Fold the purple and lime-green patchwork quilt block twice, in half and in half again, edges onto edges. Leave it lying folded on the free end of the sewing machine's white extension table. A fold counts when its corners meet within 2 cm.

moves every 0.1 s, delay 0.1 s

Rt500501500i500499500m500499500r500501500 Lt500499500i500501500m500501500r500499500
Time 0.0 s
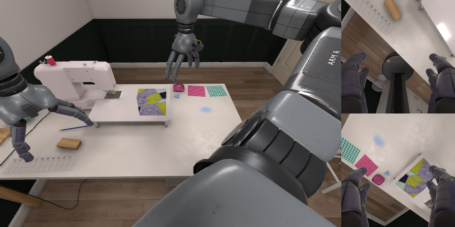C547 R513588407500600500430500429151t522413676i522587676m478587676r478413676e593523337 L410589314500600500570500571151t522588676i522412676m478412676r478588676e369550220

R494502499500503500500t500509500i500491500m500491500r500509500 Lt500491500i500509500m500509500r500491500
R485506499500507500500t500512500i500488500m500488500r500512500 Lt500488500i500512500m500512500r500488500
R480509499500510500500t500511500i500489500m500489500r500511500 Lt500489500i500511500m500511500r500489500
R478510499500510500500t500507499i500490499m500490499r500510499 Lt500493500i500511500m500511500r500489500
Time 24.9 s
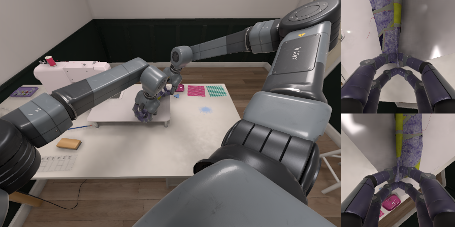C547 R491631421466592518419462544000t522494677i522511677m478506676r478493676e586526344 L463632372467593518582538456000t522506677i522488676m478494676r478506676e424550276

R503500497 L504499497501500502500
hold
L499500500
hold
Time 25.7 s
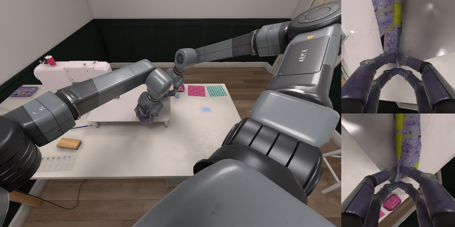C547 R492631421464591520420459543000t522494677i522511677m478506676r478493676e587526343 L465632371464591520581541457000t522506677i522488676m478494676r478506676e424550276

hold
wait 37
Rt500527485
Rt500520488i500470483m500473484r500527484 Lt500480489i500530484m500527484r500473484
Rt500503495i500489493m500493494r500507494 Lt500497496i500511494m500507494r500493494
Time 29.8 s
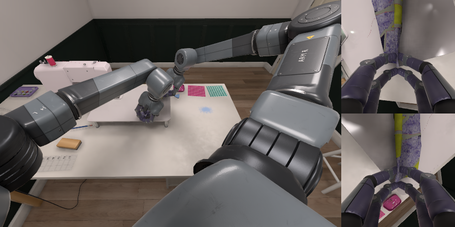C547 R492632421464591520420459543000t522493677i522511677m478506676r478493676e587526343 L465631371464591520581541457000t522506677i522488677m478494676r478506676e425550276

Rt500489498i500506498m500511499r500490499 Lt500512499i500495499m500489499r500510499
Rt500487500i500511500m500514500r500486500 Lt500514499i500490499m500486500r500514500
Rt500486501i500513501 Lt500515500i500487501
Rt500493501i500507501r500493501 Lt500507500i500493501
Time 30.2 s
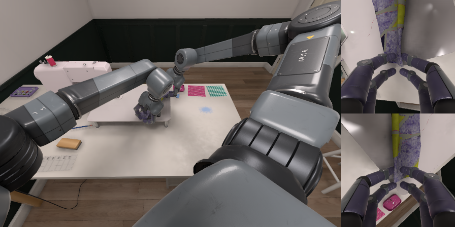C547 R492631421464591520420459543018t522482675i522519675m478518676r478482675e587526343 L465631371464591520581541457018t522518675i522481675m478482676r478518676e425550276

Rt500495501
Lt500503501i500501500
Lt500503502i500501500
Rt500496502
hold
Lt500504502
R501502500
R503500498498500497500 L502500498498501497500
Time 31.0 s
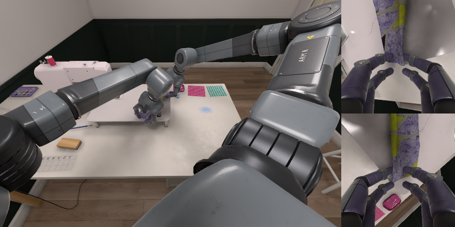C547 R492631421464591520420459543022t522480676i522521676m478520676r478480676e587526343 L465631371465591520581541457021t522520675i522479676m478479676r478521676e425549276

R507499495496500492500t500496502 L504499496495501493500
R508498495494500488500 L505499495493500489500
R507499496492500485500 L505500495492500486500
R504500497492500485500t500501499 L505501497492500485500t500499500
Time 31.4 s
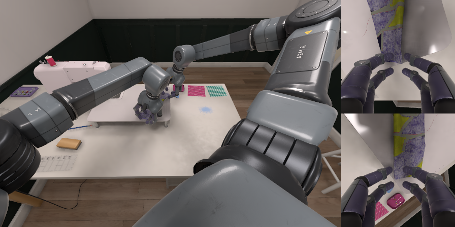C547 R495631419477596513415473546025t522477677i522521676m478520676r478480676e580521346 L468631369477596513585527454025t522523677i522479676m478479676r478521676e422553275

R502501498492500486500t500502499 L503501499492500486500t500498499
R502501498494500489500t500503499 L503501498494500489500t500498499
R503500497497500493500t500499499i500502500m500503500r500497500 L504500497497500493500t500501499i500498500m500498500r500502500
R504492497498500496500e495496501 L504492497498500496500i500497500m500497500r500503500
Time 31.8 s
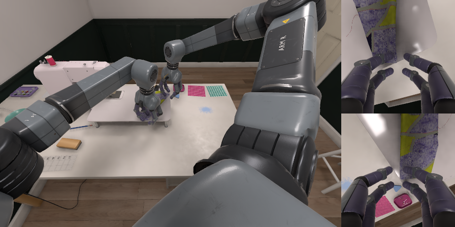C547 R498632417495600502412495548023t522479676i522521676m478521676r478480676e568516350 L471631368495600502588505452023t522521676i522479676m478479676r478521676e421557274

R502481499498500497500t500498500e497494499 L502483499498500497500
R492471504499500498500t500495500i500505500m500505500r500495500e491490499 L493472504498500498500t500505500i500494500m500494500r500505500
R482464509e485488500 L482465509499500499500
R484474507e487492501 L484473507
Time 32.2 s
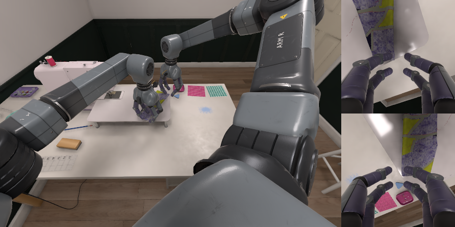C547 R496622418499600500412499548031t522474676i522525676m478525676r478475676e564512350 L469622369499600500588501452032t522526676i522475676m478475676r478525676e420553274

R493490503 L494490503m500499500r500502500
Rr500499500 L501499501
hold
hold
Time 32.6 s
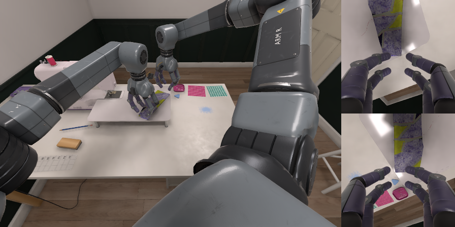C547 R493617420499600500412499548036t522473676i522527676m478527676r478473676e563511350 L466617370499600500588500452036t522528676i522472676m478472676r478528676e421552275

hold
L498500499
L498500499
R500500499
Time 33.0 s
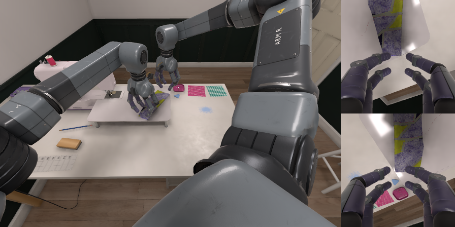C547 R493617420499600500412499548036t522473676i522527676m478527676r478472676e563511350 L466617370499600500588501452037t522528676i522472676m478472676r478528676e420552275

hold
hold
R500498500500493500500 L495494486
R500496500500486500500 L490489473
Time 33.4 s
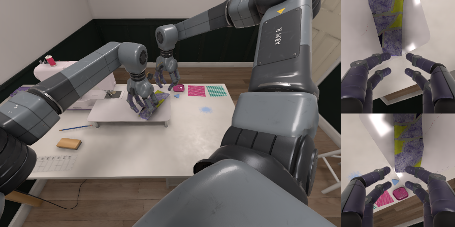C547 R493617419499600500411499547036t522473676i522527676m478527676r478472676e564511350 L466617369499600500588501452037t522528676i522472676m478472676r478528676e417551273

R499495499500484499500 L486486467e464501481
R499494499500484499500 L487485467e467499481
R499495500500484500500 L488486468e470496480
R500496500500484500500 L489487468
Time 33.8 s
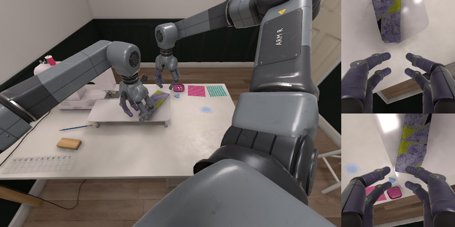C547 R493615420500600500403500523036t522473676i522527676m478527676r478472676e565512350 L460611356499600501588501452037t522528676i522472676m478472676r478528676e402550265

R501496500500484500500 L488486468
R499496499500484500500 L488487469
R495497495500484500500 L491490477
R492500491500484500500 L495494485
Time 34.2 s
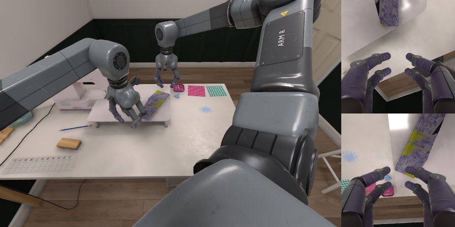C547 R493614419500600500400500499036t522472676i522527676m478527676r478472676e566513350 L455606342499600501588501452037t522528676i522472676m478472676r478528676e392549256

R491501490500484500500 L497496490
R491501490500483500500 L497496491
R491501490500483500500 L496495490
R490501489500484500500 L496495490
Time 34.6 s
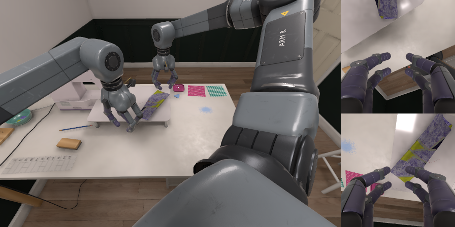C547 R489614415500600500404500473036t522472676i522527676m478527676r478472676e565513350 L454604337499600500588501452037t522528676i522472676m478472676r478528676e389548253

R490501489500484500500 L496496490
R491501490500484500500 L497496491
R491501490499483500500e499503502 L497496491
R491501489499483500500e499503502 L497496490
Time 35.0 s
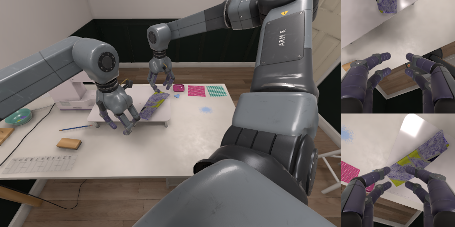C547 R484614410500600500414500449036t522472676i522527676m478527676r478472676e565513351 L452602333499600500588501452037t522528676i522472676m478472676r478528676e387548250

R491501489500484500500e499502501 L496496490
R490500490500484500500e498501501 L496495490
R490500490500484500500 L496495491
R490501490500483500500 L497496491
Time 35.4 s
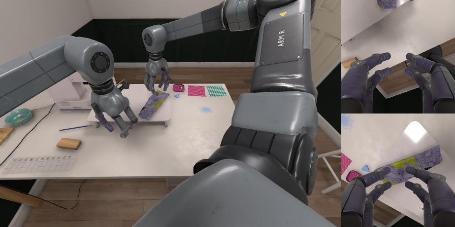C547 R480615406500600499429500429036t522472676i522527676m478527676r478472676e564514351 L450600329499600500588501452037t522528676i522472676m478472676r478528676e384547247

R491501490500483500500 L496497491
R491500490500484500500 L496496490
R490500489500484500500 L497496490
R491501490500485500500 L497496491
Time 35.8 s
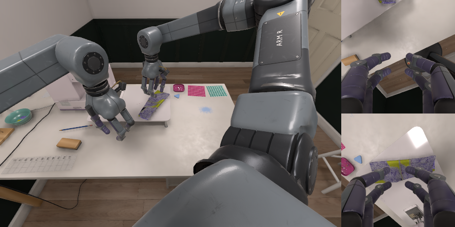C547 R476615401501600500450500413036t522472676i522527676m478527676r478472676e562513352 L449598325499600500588501452037t522528676i522472676m478472676r478528676e382547244

R495501494500491500500 L498497495
hold
hold
hold
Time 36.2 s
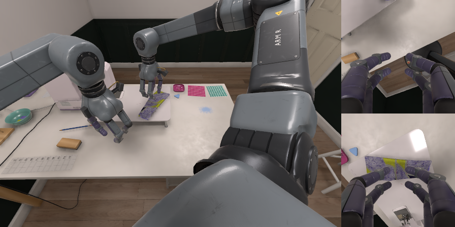C547 R474616399501600500460500408036t522472676i522527676m478527676r478472676e561513352 L448598323499600500588501452037t522528676i522472676m478472676r478528676e381546243

hold
hold
hold
R501500500 L501500500
hold
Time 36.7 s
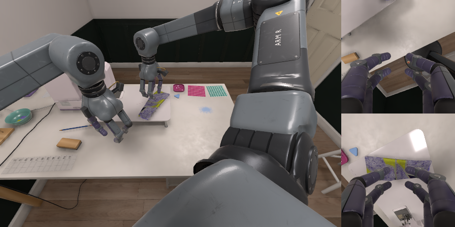C547 R474616399501600500460500408036t522472676i522527676m478527676r478472676e562513352 L448598323499600500588501452037t522528676i522472676m478472676r478528676e381546243

hold
hold
R496519502500499501500
R494536504
R496535503
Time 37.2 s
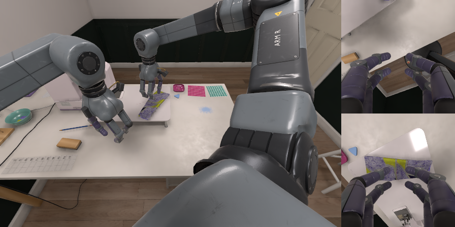C547 R473621400500600500461500408036t522473676i522527676m478527676r478472676e558515354 L448597323499600500588501452037t522528676i522472676m478472676r478528676e381546244

R498524501
R501514499
R502507498
R503503498
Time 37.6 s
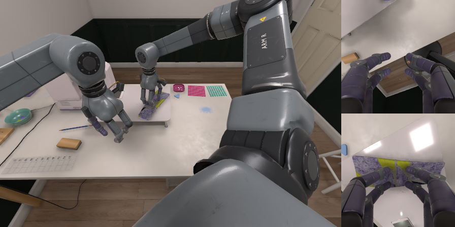C547 R473631400500600500461500408036t522473676i522527676m478527676r478472676e556517355 L448598323499600500588501452037t522528676i522472676m478472676r478528676e381546243

R504502498
R505500498
R505499497
hold
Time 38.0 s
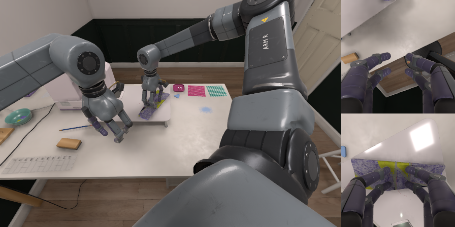C547 R475631399500600500461500408036t522473676i522527676m478527676r478472676e559517354 L448598323499600500588501452037t522528676i522472676m478472676r478528676e381546243

hold
hold
R500502499
R500503499500501499500e499503502
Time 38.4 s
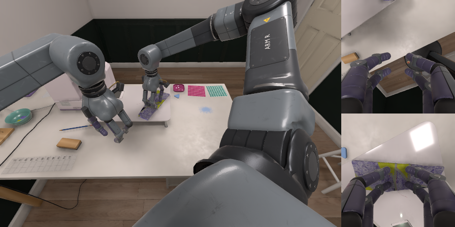C547 R475631399500600500461500408036t522473676i522527676m478527676r478472676e559517354 L448598323499600500588501452037t522528676i522472676m478472676r478528676e381546243

R500503499
hold
hold
hold
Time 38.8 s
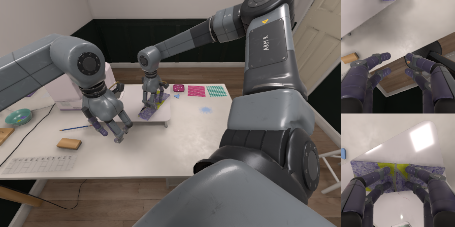C547 R475633399501600500460500408036t522473676i522527676m478527676r478472676e558519355 L448598323499600500588501452037t522528676i522472676m478472676r478528676e381547243

Rm500501500
hold
R500501500
R500502500
R500502500
Rt500504500i500497500m500497500r500504500
R500503500i500496500m500496500
Rt500504500i500496500r500504500
Rt500504500i500496500m500496500r500504500
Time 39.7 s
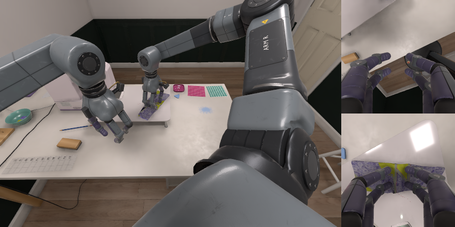C547 R475633399500600500460500408029t522476676i522524675m478524675r478476675e558519355 L448598323499600500588501452037t522528676i522472676m478472676r478528676e381547243

Rt500504501i500496501m500497501r500504501
R501503500t500504501i500496501m500497501
Rt500505500i500496500m500496500r500504500
R501504500t500506500i500495500m500495500r500505500
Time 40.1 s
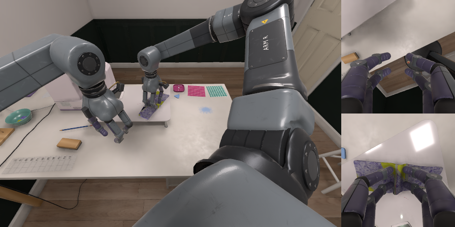C547 R475633399500600500460500408019t522481676i522519676m478520676r478481676e558519355 L448598323499600500588501452037t522528676i522472676m478472676r478528676e381547243

Rt500505500i500495500r500505500
Rt500505500i500496500m500496500r500504500
Rt500505500i500496500m500496500r500504500
Rt500504500i500496500r500504500
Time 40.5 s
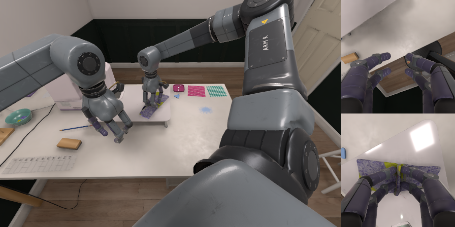C547 R475633399500600500460500408005t522489676i522514675m478515675r478487675e558519355 L448598323499600500588501452037t522528676i522472676m478472676r478528676e381547243

Rt500504501i500496501m500497501
Rt500504501i500496501m500497501r500503501
Rt500505500i500495500m500496501r500504501
Rt500500499i500499499m500495500r500504500
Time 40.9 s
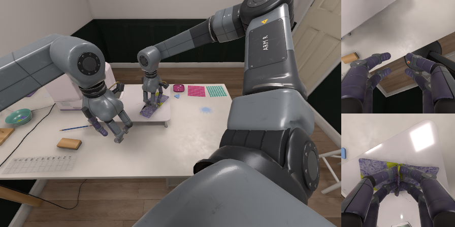C547 R475633399501600500460500408000t522492677i522512677m478511676r478490676e558519355 L448598323499600500588501452037t522528676i522472676m478472676r478528676e381547243

Rm500494500r500506500
Rm500498499r500504499
Rt500511495i500485494m500486493r500514493
Rt500520491i500473487m500474486r500526485
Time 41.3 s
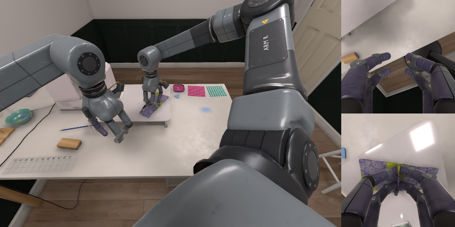C547 R475633399500600500460500408000t522492676i522511676m478510677r478491677e558519355 L448598323499600500588501452037t522528676i522472676m478472676r478528676e381547243

R501504499t500526486i500464480m500464479r500535479
R501503499
hold
Rm500465480
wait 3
R501489500
R501474500
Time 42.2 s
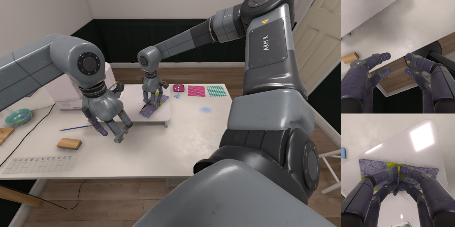C547 R475632399501600500460500408000t522493676i522511676m478510676r478492676e559518355 L448598323499600500588501452037t522528676i522472676m478472676r478528676e381547243

R499464500
R500463499
R500463499
R499466498499500500500
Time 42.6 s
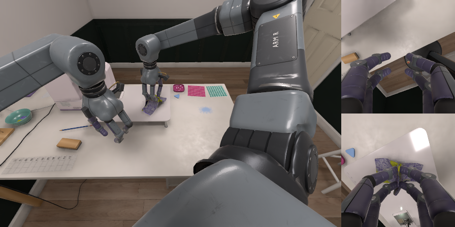C547 R475617399500600500460500408000t522493676i522511676m478510676r478492676e563514352 L448598323499600500588501452037t522528676i522472676m478472676r478528676e381547243

R494477493493500503500
R489488487488500505500e502510504
R487493485486500506500
R487494484485500506500
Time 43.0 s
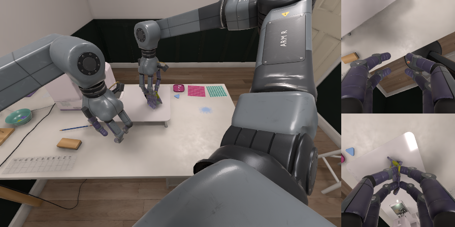C547 R471608394495599488460487409000t522493676i522511676m478510676r478492676e564516352 L448598323499600500588501452037t522528676i522472676m478472676r478528676e381547243

R487493483485500506500
R488493483485500507500
R487493483485500507500
R489494485486500506500
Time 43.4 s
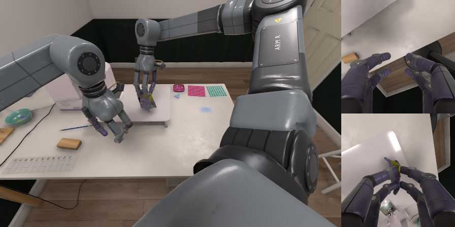C547 R466605386486593466463463415000t522493676i522511676m478510676r478492676e563520354 L448598323499600500588501452037t522528676i522472676m478472676r478528676e381547243

R493496491491500504500
hold
Rm500465479
hold
